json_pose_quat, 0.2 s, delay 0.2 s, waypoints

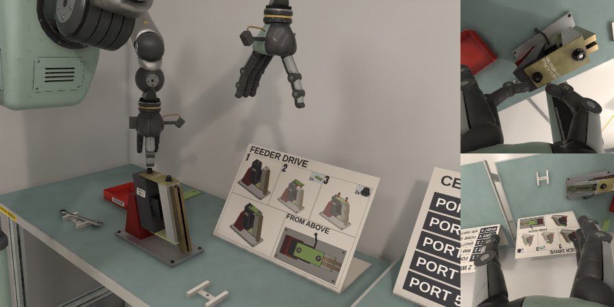R 405 -373 471, 0 0 -100, 0 100 0, 126, tips 0 -75 145, 23 74 147, 0 74 147, -23 74 147. L 343 -14 233, 0 0 -100, -53 -85 0, 24, tips 0 22 129, 23 -103 129, 0 -20 130, -23 -101 130. Base. Camera -307 -938 598, 70 66 -28, 70 -71 6
{"right": {"position": [0.405, -0.373, 0.471], "rotation": [0.001, 0.000, -1.000, -0.001], "gripper": 0.126, "thumb": [0.000, -0.075, 0.145], "index": [0.023, 0.074, 0.147], "middle": [0.000, 0.074, 0.147], "ring": [-0.023, 0.074, 0.147]}, "left": {"position": [0.343, -0.014, 0.233], "rotation": [0.001, -0.962, 0.274, 0.002], "gripper": 0.024, "thumb": [0.000, 0.022, 0.129], "index": [0.023, -0.103, 0.129], "middle": [0.000, -0.020, 0.130], "ring": [-0.023, -0.101, 0.130]}, "base": [0.000, 0.000, 0.000]}

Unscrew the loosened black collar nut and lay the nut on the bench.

{"right": {"position": [0.405, -0.373, 0.472], "rotation": [0.000, 0.000, -1.000, 0.000]}, "left": {"position": [0.343, -0.013, 0.232], "rotation": [-0.001, -0.941, 0.339, 0.000], "index": [0.023, -0.102, 0.130], "ring": [-0.023, -0.103, 0.129]}}
